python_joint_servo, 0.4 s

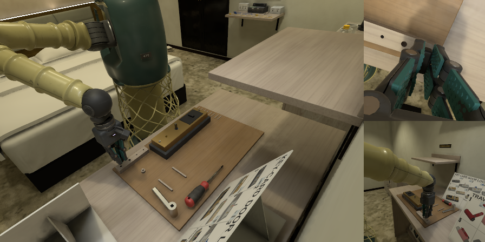R joints 119 50 47 108 -78 -66 23, 712 -298 80, 0 0 -100, 43 -91 0, 11. Torso joints 604. Base. Camera 1304 -265 620, -74 29 -61, 42 90 -9
arm.servo_j([2.069, 0.877, 0.827, 1.885, -1.358, -1.156, 0.405])
arm.gripper.move(0.011)
torso.move(0.604)
base.move(0.000, 0.000, 0.000)

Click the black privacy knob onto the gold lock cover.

arm.servo_j([2.068, 0.807, 0.913, 1.920, -1.330, -1.201, -0.009])
arm.gripper.move(0.007)
